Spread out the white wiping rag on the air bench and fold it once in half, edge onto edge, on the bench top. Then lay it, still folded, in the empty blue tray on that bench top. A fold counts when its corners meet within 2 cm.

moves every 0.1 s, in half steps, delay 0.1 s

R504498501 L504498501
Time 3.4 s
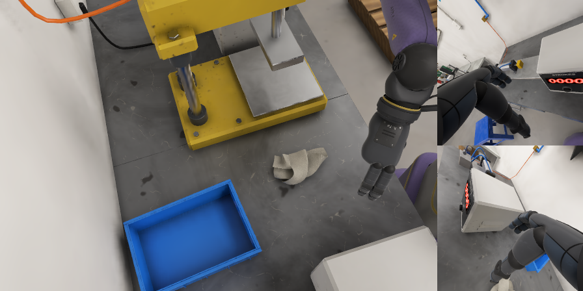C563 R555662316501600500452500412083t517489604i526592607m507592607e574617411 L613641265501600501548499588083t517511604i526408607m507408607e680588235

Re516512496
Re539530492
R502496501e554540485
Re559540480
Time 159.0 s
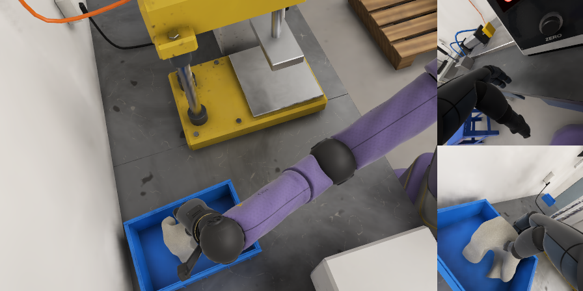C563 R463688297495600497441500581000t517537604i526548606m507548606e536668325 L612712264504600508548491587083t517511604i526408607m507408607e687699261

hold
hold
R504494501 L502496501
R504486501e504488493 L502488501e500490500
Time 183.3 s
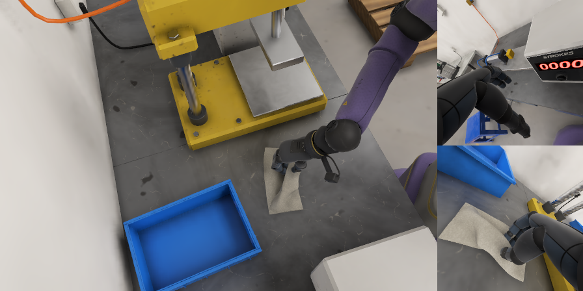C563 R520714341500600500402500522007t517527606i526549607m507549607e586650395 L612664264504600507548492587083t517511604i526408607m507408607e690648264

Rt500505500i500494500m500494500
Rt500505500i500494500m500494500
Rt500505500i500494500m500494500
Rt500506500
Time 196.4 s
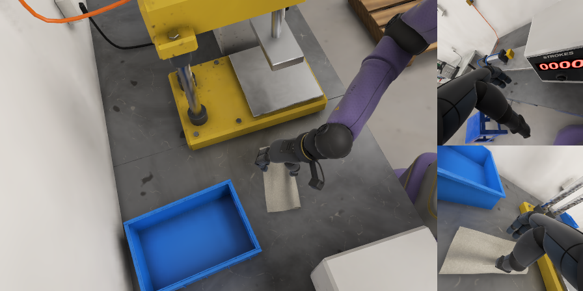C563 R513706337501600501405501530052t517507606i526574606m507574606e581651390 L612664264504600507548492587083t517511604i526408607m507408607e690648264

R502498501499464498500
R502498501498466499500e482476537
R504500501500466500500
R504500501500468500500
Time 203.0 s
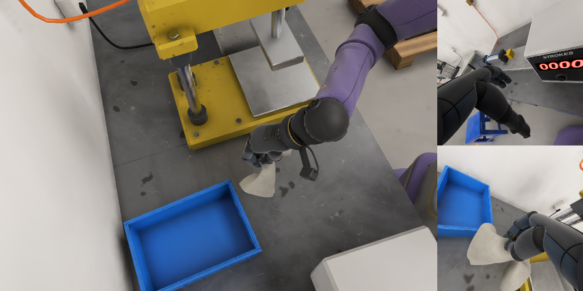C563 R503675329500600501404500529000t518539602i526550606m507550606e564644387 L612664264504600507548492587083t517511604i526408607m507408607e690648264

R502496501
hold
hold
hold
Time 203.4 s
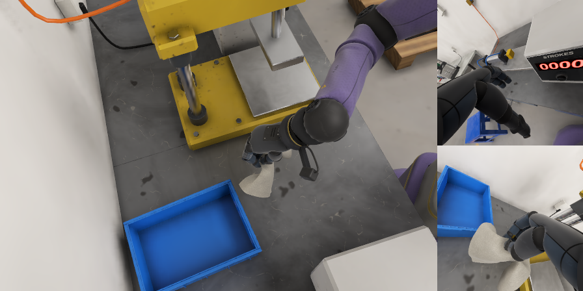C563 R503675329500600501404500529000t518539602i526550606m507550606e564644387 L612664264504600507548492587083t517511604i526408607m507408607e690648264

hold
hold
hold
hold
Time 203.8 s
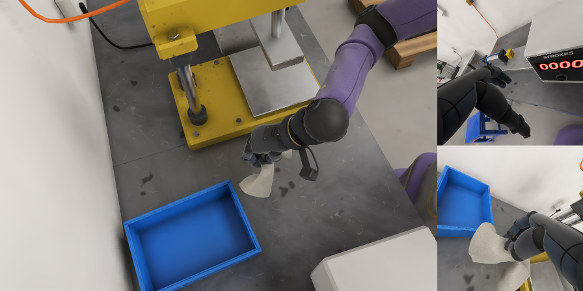C563 R503675329500600501404500529000t518539602i526550606m507550606e564644387 L612664264504600507548492587083t517511604i526408607m507408607e690648264

hold
hold
hold
hold
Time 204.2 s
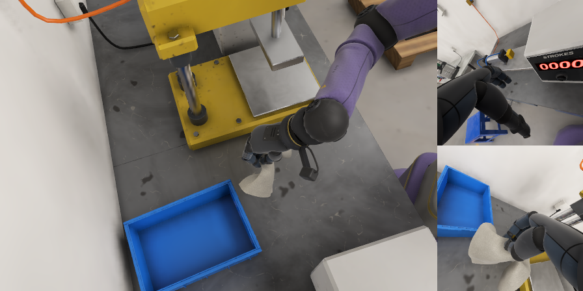C563 R503675329500600501404500529000t518539602i526550606m507550606e564644387 L612664264504600507548492587083t517511604i526408607m507408607e690648264

hold
hold
hold
hold
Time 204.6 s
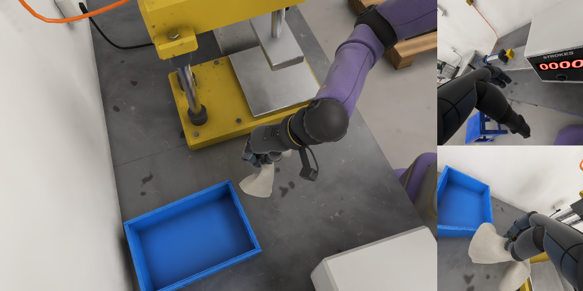C563 R503675329500600501404500529000t518539602i526550606m507550606e564644387 L612664264504600507548492587083t517511604i526408607m507408607e690648264

hold
hold
hold
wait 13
R499502496498486501500
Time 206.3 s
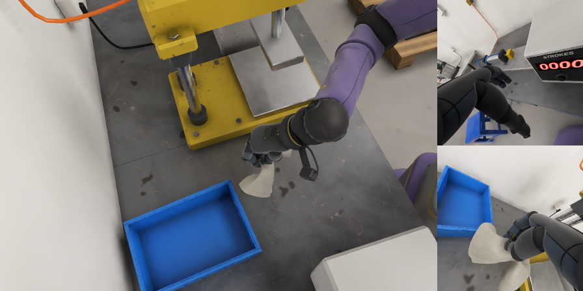C563 R503675329500600501404500529000t518539602i526550606m507550606e564644387 L612664264504600507548492587083t517511604i526408607m507408607e690648264

R496504491498470501500
R494504490500464500500
R494506490500464500500
R496506491500464500500
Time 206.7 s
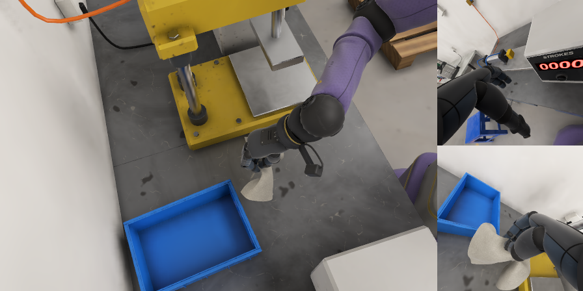C563 R501677327500600500400500505000t518539602i526550606m507550606e563642391 L612664264504600507548492587083t517511604i526408607m507408607e690648264

R500506494500466500500
R513514497500472500500e500484525
R527522501500480500500
R542528507498486499500
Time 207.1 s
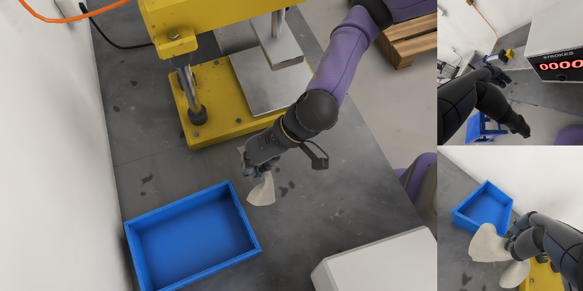C563 R503680326500600500401500483000t518539602i526550606m507550606e563639397 L612664264504600507548492587083t517511604i526408607m507408607e690648264

R552532514498490501500
R556532517499494502500
R554532514500494500500
R554530514
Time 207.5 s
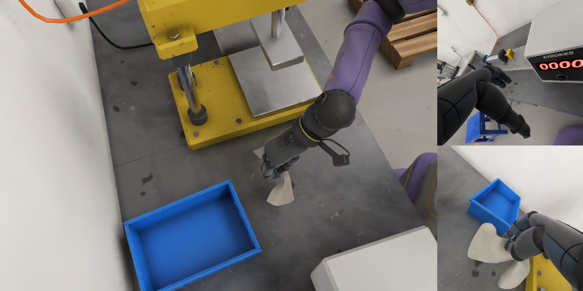C563 R514688328500600499403499477000t518539602i526550606m507550606e572640402 L612664264504600507548492587083t517511604i526408607m507408607e690648264

R556530517 L502498501
R558528515
R558526515
R556524515e539502517
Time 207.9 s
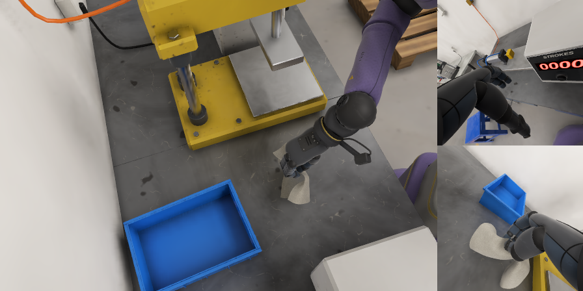C563 R526695332500600499403499477000t518539602i526550606m507550606e582642406 L612665264504600507548492587083t517511604i526408607m507408607e690648264

R556524517e537500516
R554520516e540500515
R554518514
R554516514
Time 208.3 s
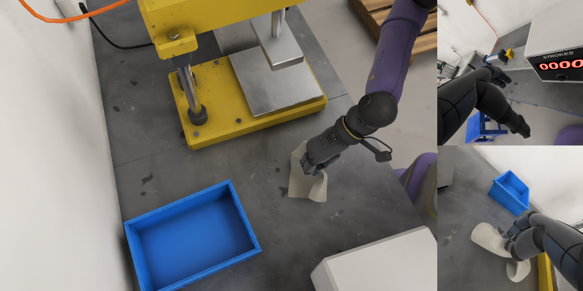C563 R538700335500600499403499477000t518539602i526550606m507550606e591642409 L612664264504600507548492587083t517511604i526408607m507408607e690648264

R554514514
R550512513
R546512514
R544510514
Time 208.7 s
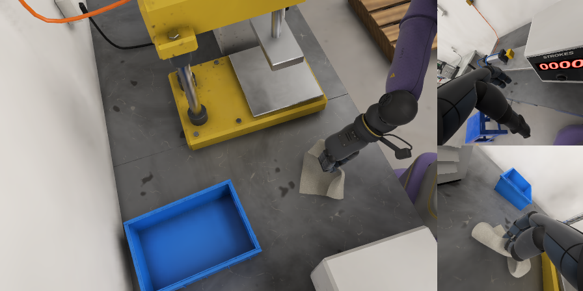C563 R549703338500600499403500477000t518539602i526550606m507550606e601641412 L612665264504600507548492587083t517511604i526408607m507408607e690648264

R539506510
R517502505503500495500
R492498498503500488500
R481496495504500486500e453500496
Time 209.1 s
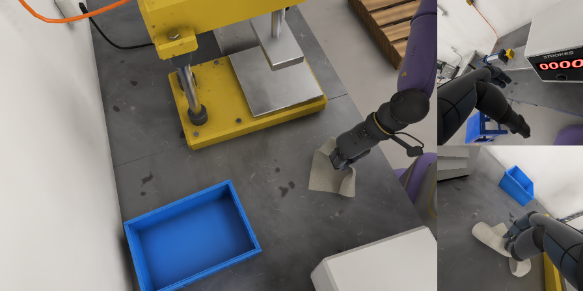C563 R552704338504600500403504477000t518539602i526550606m507550606e602641412 L613665264504600507548492587083t517511604i526408607m507408607e690648264

R481496495503500488500
R488494497502500492500
hold
hold
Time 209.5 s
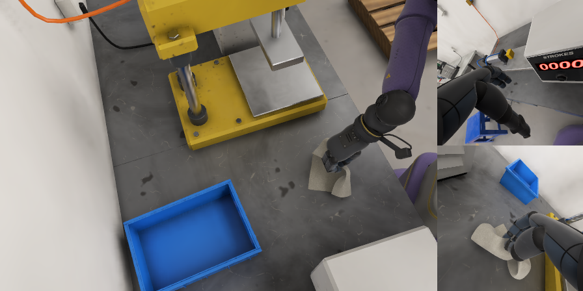C563 R549704338510599502403510477000t518539602i526550606m507550606e596641411 L612665264504600507548492587083t517511604i526408607m507408607e690648264

hold
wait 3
R523508500498504506500
R542516499497508512500
R549520496498510516500
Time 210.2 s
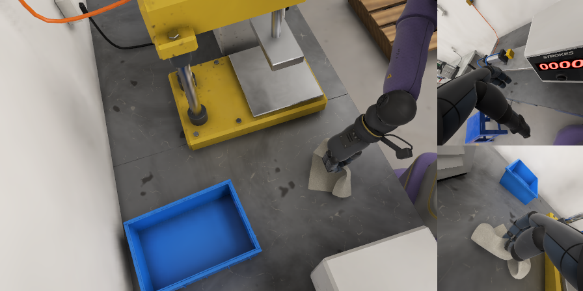C563 R552706338507600501402507479000t518539602i526550606m507550606e602642410 L612665264504600507548492587083t517511604i526408607m507408607e690648264

R549520496498510514500
R545518495499510512500e542508488
R541518494497512510500e521506491
R539518494497514510500e515506490
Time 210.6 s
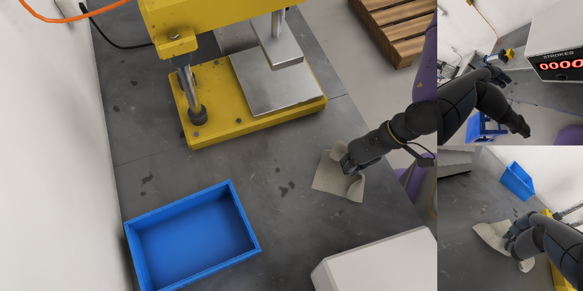C563 R562710336497600500401497487000t518539602i526550606m507550606e612645408 L613665264504600507548492587083t517511604i526408607m507408607e690648264

R537516493500512508500e511506489
R524508496e506504493
R508500500499502502500e502502499
hold
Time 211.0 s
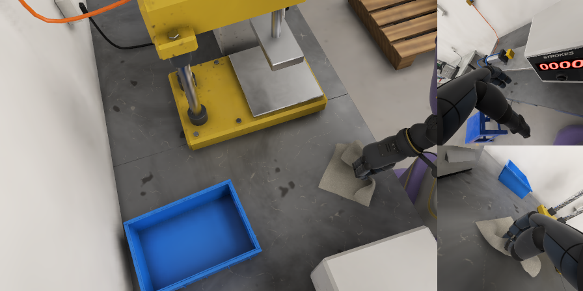C563 R567713335493600500400493494000t518539602i526550606m507550606e614645406 L612665264504600507548492587083t517511604i526408607m507408607e690648264

hold
hold
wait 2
R486460498501496498500
R470424496501492496500
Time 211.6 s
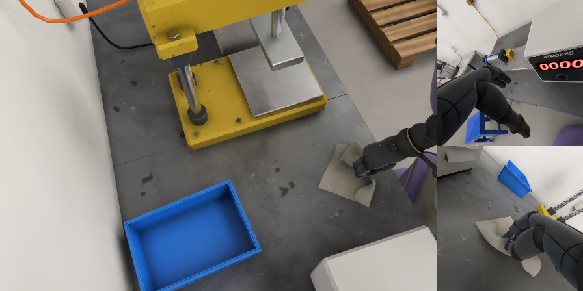C563 R567712335493600500400493494000t518539602i526550606m507550606e613645407 L612665264504600507548492587083t517511604i526408607m507408607e690648264

R464410497500490494500e452484525
R462410496500490494500e442484522
R460410496501490496500e441488513
R459414491501490496500e441492505
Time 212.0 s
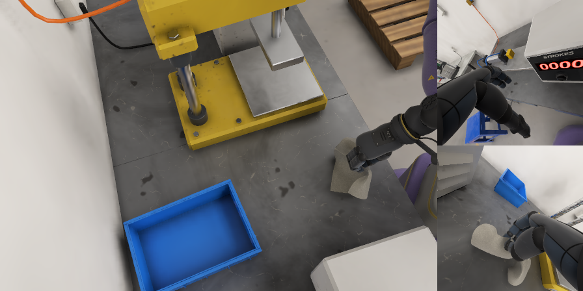C563 R558693334497600499401497486000t518539602i526550606m507550606e601642411 L612664264504600507548492587083t517511604i526408607m507408607e690648264

R448418484501490496500e431496494
R438426477501490498500e424500482
R428440468501490498500e419504468
R421450461500490500500e416506459
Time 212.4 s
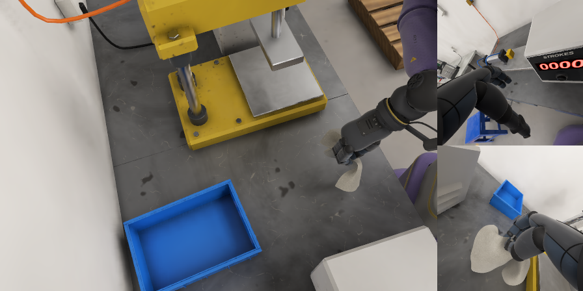C563 R546677330500600500402500478000t517539602i526550606m507550606e585642408 L612665264504600507548492587083t517511604i526408607m507408607e690648264

R418454458500490500500e417500455
R416454457500492500500e422496452
R416456457499492502500e424488451
R418460458499490502500
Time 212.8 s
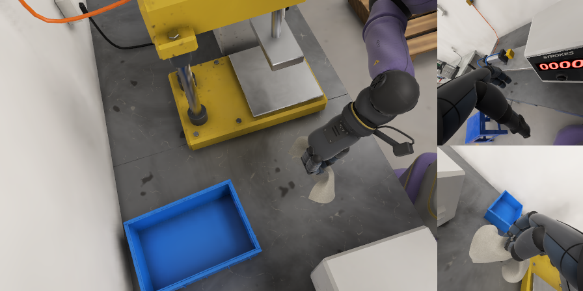C563 R527667321500600500404500471000t517540602i526550606m507550606e567641398 L612664264504600507548492587083t517511604i526408607m507408607e690648264

R416462459499492502500
R416468459500494500500
R419480462500496500500
R422488467
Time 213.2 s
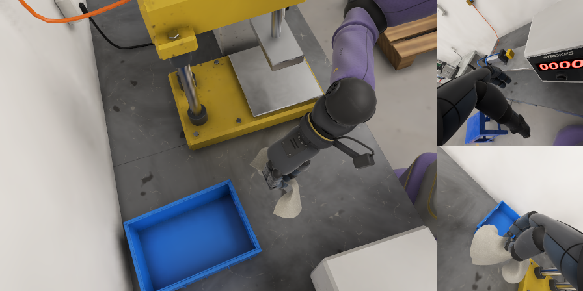C563 R508661312500600501406500466000t517540602i526550606m507550606e554636387 L612665264504600507548492587083t517511604i526408607m507408607e690648264

R423492469
R423496469
R423498471
R423498471
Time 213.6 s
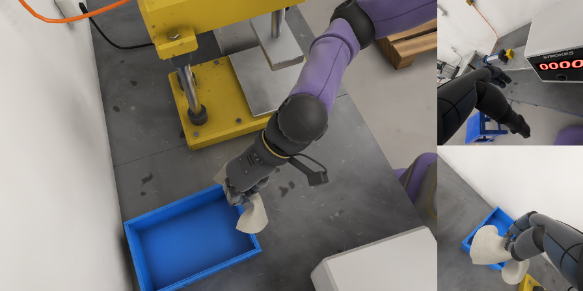C563 R490660305500600501406500465000t517540602i526550606m507550606e546633376 L612665264504600507548492587083t517511604i526408607m507408607e690648264

R423498469
R429498471
R459498483
hold
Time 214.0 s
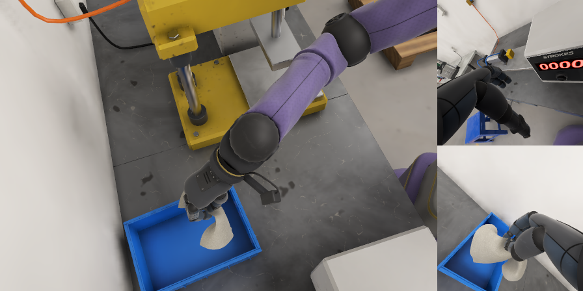C563 R473661298500600500406500465000t517540602i526550606m507550606e541629365 L612665264504600507548492587083t517511604i526408607m507408607e690648264

R503496503
R503496503
hold
hold
